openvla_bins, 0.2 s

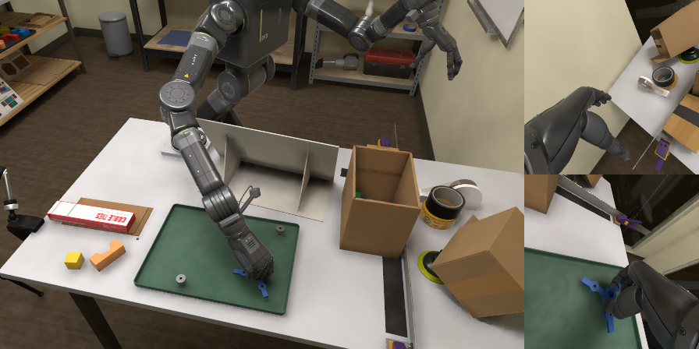R -12 252 954, -2 74 67, 76 45 -47, 12, tips 15 29 124, 15 68 125, 6 44 64, -10 42 57, -22 41 52. L 526 -322 1140, -2 74 68, -82 -40 41, 96, tips 15 12 123, 21 -106 124, 4 -106 125, -13 -107 122, -28 -104 102. Base. Camera 871, 2 -74 -67

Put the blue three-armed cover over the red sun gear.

123 94 114 128 119 120 0 128 128 128 128 127 128 128 129 127 128 129 127 128 128 128 128 128 128 128 128 128 255 128 128 128 128 128 128 128 128 128 128 128 128 128 128 128 128 128 128
